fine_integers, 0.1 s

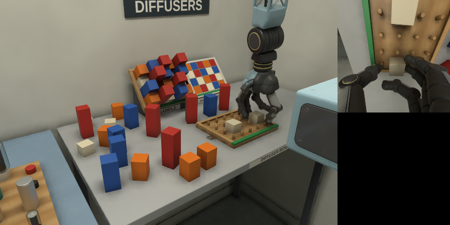R 540 -223 908, 5 -15 -99, 100 1 5, 60, tips 0 -43 176, 30 37 178, 0 40 180, -30 -17 149. Base. Camera 22 512 1286, 77 -50 -40, -55 -83 -2
54015,-22275,90794,21086,21311,-1000,6013,0,-4348,17555,3035,3664,17808,0,3994,18007,-3034,-1739,14944,0,0,0

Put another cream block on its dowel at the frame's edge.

54077,-22188,91548,21079,21310,-996,5145,0,-3561,17454,3034,3610,17762,0,3737,17908,-3034,-1764,14882,10,0,1
